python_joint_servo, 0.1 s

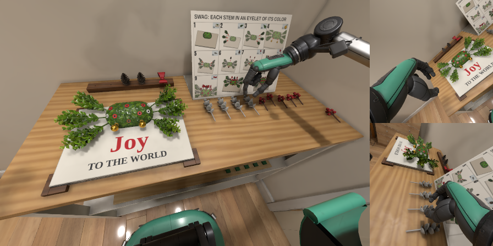R joints 118 80 -98 87 134 -80 -56, 497 -357 890, -17 18 -97, 43 90 9, 10, tips 15 29 124, 15 65 125, 6 44 75, -10 40 66, -21 39 59. L joints 147 81 -63 133 112 -103 48, 325 235 1122, 9 -1 -100, -98 18 -9, 30, tips 15 -25 125, 24 -70 125, 7 -70 125, -10 -41 66, -22 -39 60. Torso joints 131. Base. Head -14 36. Camera 204 -21 1156, 59 -20 -79, -23 -97 7
right.servo_j([2.060, 1.396, -1.712, 1.523, 2.343, -1.403, -0.973])
right.gripper.move(0.010)
right.move_thumb(0.015, 0.029, 0.124)
right.move_index(0.015, 0.065, 0.125)
right.move_middle(0.006, 0.044, 0.075)
right.move_ring(-0.010, 0.040, 0.066)
right.move_little(-0.021, 0.039, 0.059)
left.servo_j([2.565, 1.420, -1.098, 2.328, 1.956, -1.801, 0.835])
left.gripper.move(0.030)
left.move_thumb(0.015, -0.025, 0.125)
left.move_index(0.024, -0.070, 0.125)
left.move_middle(0.007, -0.070, 0.125)
left.move_ring(-0.010, -0.041, 0.066)
left.move_little(-0.022, -0.039, 0.060)
torso.move(0.131)
base.move(0.000, 0.000, 0.000)
head.move(-0.246, 0.629)

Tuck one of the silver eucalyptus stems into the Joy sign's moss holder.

right.servo_j([2.109, 1.298, -1.803, 1.442, 2.364, -1.506, -1.089])
right.move_thumb(0.015, 0.029, 0.125)
right.move_index(0.015, 0.065, 0.126)
left.servo_j([2.566, 1.419, -1.097, 2.326, 1.957, -1.803, 0.834])
left.move_little(-0.021, -0.039, 0.060)
head.move(-0.247, 0.629)
